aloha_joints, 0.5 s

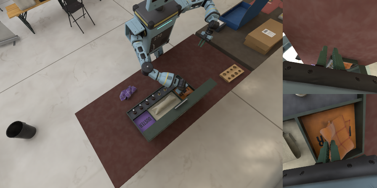R joints 84 24 -86 59 -89 69 -149, 585 -157 863, 0 28 -96, 1 96 28, 7. L joints 74 83 -74 120 106 -63 -61, 345 316 970, 0 -50 -87, 100 0 0, 16. Torso joints 494. Base. Camera 887 -754 2036, -40 21 -89, 60 79 -9
[1.286, 1.453, -1.296, 2.096, 1.859, -1.103, -1.070, 0.14, 1.467, 0.426, -1.497, 1.022, -1.548, 1.200, -2.599, 0.06, 0.494, 0.000, 0.000, 0.000]

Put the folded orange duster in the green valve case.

[1.286, 1.453, -1.296, 2.096, 1.859, -1.103, -1.071, 0.14, 1.428, 0.420, -1.473, 0.952, -1.520, 1.164, -2.687, 0.07, 0.494, 0.000, 0.000, 0.000]
